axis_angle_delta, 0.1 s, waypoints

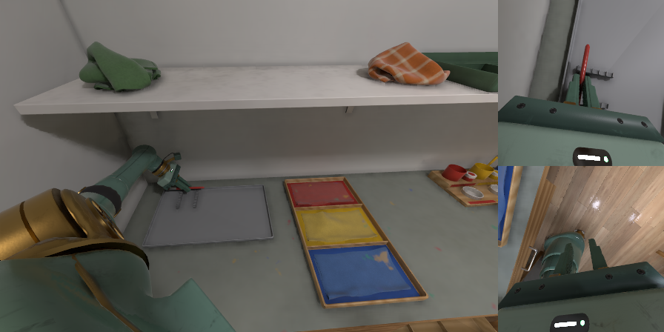R 361 -271 143, 5 0 -100, 0 -100 0, 30. L 363 627 52, 41 -41 -81, -71 -71 0, 8. Base. Head 41 39. Camera 116 57 629, 58 51 -63, 66 -75 0

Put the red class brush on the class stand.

right position: 0.0 0.0 0.0; rotation: -0.20 -0.71 0.67 0.4
left position: 1.0 -0.9 1.2; rotation: 0.10 -0.30 -0.95 0.3; gripper: 0.0
base: 0.0 0.0 0.0
